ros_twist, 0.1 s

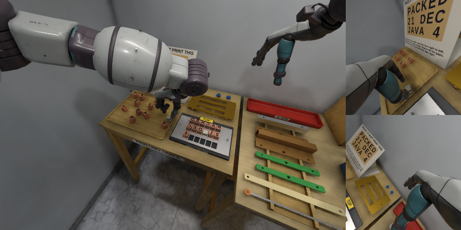R 685 -369 254, 0 0 -100, 100 0 0, 119, tips 21 -14 152, 30 130 154, 6 130 154. L 677 -5 62, 0 0 -100, -61 -79 0, 14, tips 21 -33 153, 23 -82 155, 9 -54 93. Base. Head -3 46. Camera 243 -4 490, 70 -3 -72, -5 -100 0

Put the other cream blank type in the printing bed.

right_twist: {linear: {x: 0.000, y: 0.000, z: 0.000}, angular: {x: 0.00, y: 0.00, z: 0.00}}
right_gripper: {position: 0.119}
right_thumb: {thumb_x: 0.000, thumb_y: 0.000, thumb_z: 0.000}
right_index: {index_x: 0.000, index_y: 0.000, index_z: 0.000}
right_middle: {middle_x: 0.000, middle_y: 0.000, middle_z: 0.000}
left_twist: {linear: {x: 0.010, y: -0.006, z: -0.015}, angular: {x: 0.00, y: 0.00, z: 0.00}}
left_gripper: {position: 0.014}
left_thumb: {thumb_x: 0.000, thumb_y: 0.000, thumb_z: 0.000}
left_index: {index_x: 0.000, index_y: 0.000, index_z: 0.000}
left_middle: {middle_x: 0.000, middle_y: 0.000, middle_z: 0.000}
cmd_vel: {linear: {x: 0.000, y: 0.000}, angular: {z: 0.00}}
head: {pan: 0.00, tilt: 0.00}
